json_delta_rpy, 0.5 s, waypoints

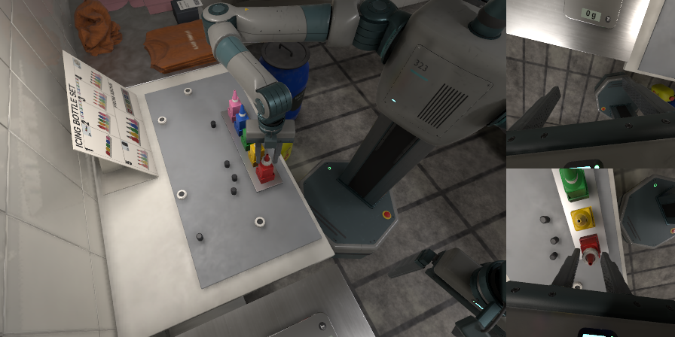R 474 -235 135, 0 0 -100, -73 68 0, 43. L 550 262 297, 0 0 -100, 0 -100 0, 128. Base. Camera 826 55 876, -35 -35 -87, -73 69 2

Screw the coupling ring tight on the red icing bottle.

{"right": {"position": {"x": 0.0, "y": 0.4, "z": -0.6}, "rotation": {"roll": 0.0, "pitch": 0.1, "yaw": -27.8}, "grip": 0.21}, "left": {"position": {"x": -0.2, "y": -0.6, "z": 0.2}}, "base": {"forward": 0.1, "left": -0.1, "turn_left": 0.0}}
